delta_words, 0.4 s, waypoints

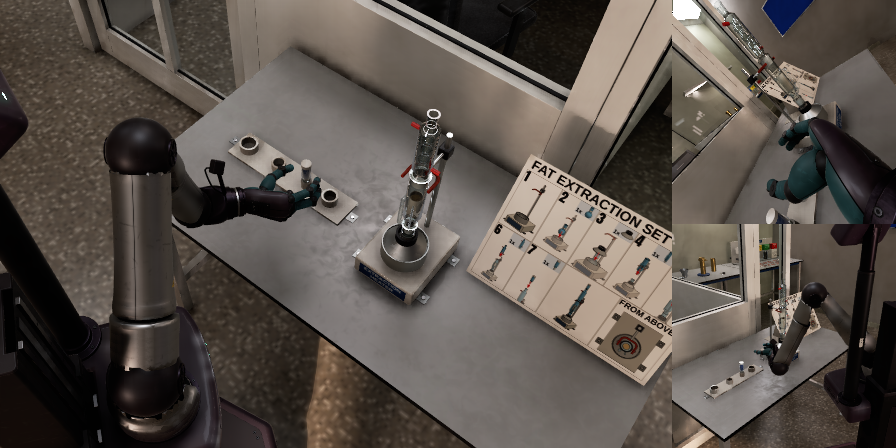R -32 1138 886, 57 20 80, 81 0 -58, 53, tips 15 13 125, 24 80 125, 6 81 125, -10 41 66, -21 39 59. Camera 1313, 3 83 56, 100 -3 0

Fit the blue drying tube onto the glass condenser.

R left 18 down 70 away 47 ccw 1 close 8t500508500i500496500m500495500r500499500l500500500
